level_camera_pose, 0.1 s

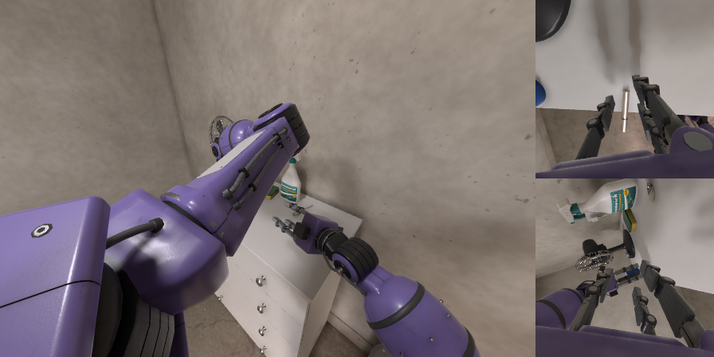R 64 385 454, -47 24 85, -33 85 -42, 45. L -159 470 623, 0 100 0, 90 0 -44, 40. Camera 547, 0 49 87, 100 0 0
R516596363453524585467585458045 L460617406500600500590500456040

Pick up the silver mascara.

R516596364453524585468585458040
